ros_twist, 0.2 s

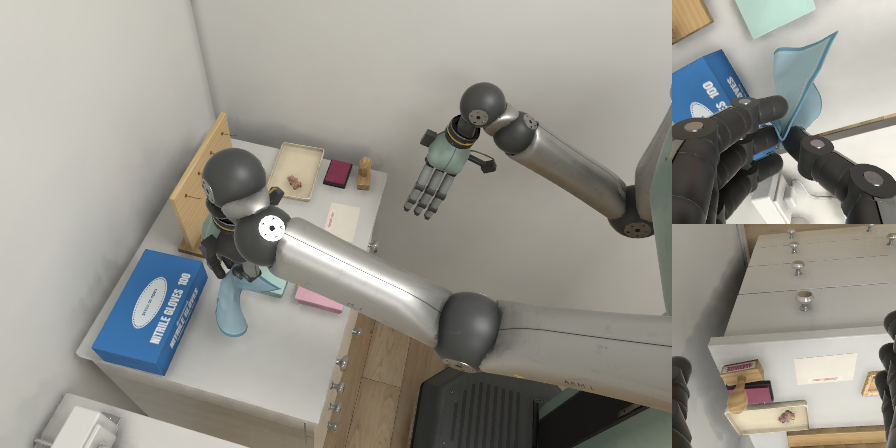R 419 -260 926, 25 0 -97, 0 100 0, 126, tips 0 -75 145, 23 74 147, 0 74 147, -23 74 147. L 692 96 1024, 15 -2 -99, -87 47 -14, 0, tips 0 8 144, 23 -7 146, 0 -10 146, -23 -7 146. Camera 452 456 1714, 12 -57 -81, -97 -26 4

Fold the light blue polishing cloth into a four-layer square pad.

right_twist: {linear: {x: 0.000, y: 0.000, z: 0.000}, angular: {x: 0.00, y: 0.00, z: 0.00}}
right_gripper: {position: 0.126}
right_thumb: {thumb_x: 0.000, thumb_y: 0.000, thumb_z: 0.000}
right_index: {index_x: 0.000, index_y: 0.000, index_z: 0.000}
right_middle: {middle_x: 0.000, middle_y: 0.000, middle_z: 0.000}
right_ring: {ring_x: 0.000, ring_y: 0.000, ring_z: 0.000}
left_twist: {linear: {x: 0.020, y: -0.013, z: -0.001}, angular: {x: 0.08, y: 0.02, z: -0.66}}
left_gripper: {position: 0.000}
left_thumb: {thumb_x: 0.000, thumb_y: 0.000, thumb_z: 0.000}
left_index: {index_x: 0.000, index_y: 0.000, index_z: 0.000}
left_middle: {middle_x: 0.000, middle_y: 0.000, middle_z: 0.000}
left_ring: {ring_x: 0.000, ring_y: 0.000, ring_z: 0.000}
